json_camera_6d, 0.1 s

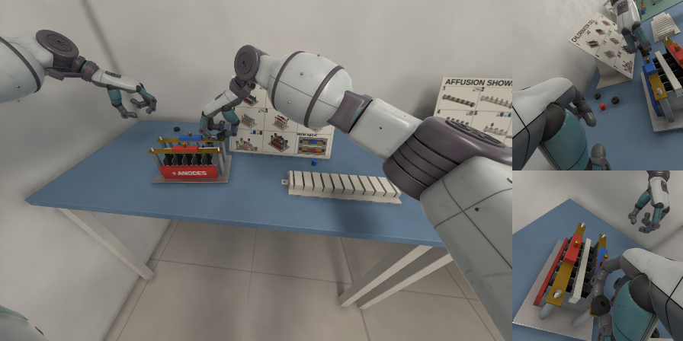R -122 -114 607, 0 76 65, -98 -13 15, 5, tips 11 39 133, 38 75 135, 9 55 93. L -436 -213 659, 13 71 69, -91 36 -21, 18, tips 25 -32 134, 25 -85 135, 9 -55 92. Camera 420, 0 -76 -65
{"right": {"position": [-0.122, -0.114, 0.607], "rotation": [-0.199, 0.638, -0.744, -0.980, -0.127, 0.153], "gripper": 0.005, "thumb": [0.011, 0.039, 0.133], "index": [0.038, 0.075, 0.135], "middle": [0.009, 0.055, 0.093]}, "left": {"position": [-0.436, -0.213, 0.659], "rotation": [0.397, 0.602, -0.693, -0.909, 0.364, -0.205], "gripper": 0.018, "thumb": [0.025, -0.032, 0.134], "index": [0.025, -0.085, 0.135], "middle": [0.009, -0.055, 0.092]}}

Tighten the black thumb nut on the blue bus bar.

{"right": {"position": [-0.122, -0.114, 0.607], "rotation": [-0.199, 0.638, -0.744, -0.980, -0.127, 0.154], "gripper": 0.000, "thumb": [0.021, 0.041, 0.131], "index": [0.031, 0.074, 0.133], "middle": [0.009, 0.055, 0.092]}, "left": {"position": [-0.436, -0.213, 0.659], "rotation": [0.397, 0.602, -0.693, -0.909, 0.364, -0.205], "gripper": 0.018, "thumb": [0.025, -0.032, 0.134], "index": [0.025, -0.086, 0.135], "middle": [0.009, -0.055, 0.093]}}
